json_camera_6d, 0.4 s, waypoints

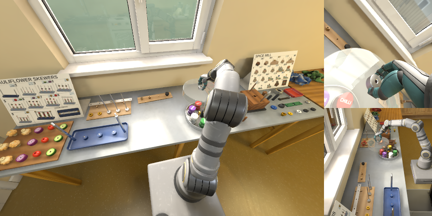R 261 -139 712, 1 65 76, -18 -75 64, 27, tips 12 19 104, 19 59 106, 3 57 105. Base. Camera 634, 0 -66 -75
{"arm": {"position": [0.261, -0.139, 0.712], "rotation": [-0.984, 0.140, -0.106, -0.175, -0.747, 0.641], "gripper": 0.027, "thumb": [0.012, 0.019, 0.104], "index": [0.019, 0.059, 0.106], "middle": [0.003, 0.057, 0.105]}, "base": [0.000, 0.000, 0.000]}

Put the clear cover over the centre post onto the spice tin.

{"arm": {"position": [0.282, -0.051, 0.649], "rotation": [-0.893, 0.343, -0.293, -0.451, -0.673, 0.586], "gripper": 0.012, "thumb": [0.015, 0.043, 0.096], "index": [0.017, 0.041, 0.100], "middle": [0.003, 0.051, 0.103]}, "base": [0.000, 0.000, 0.000]}
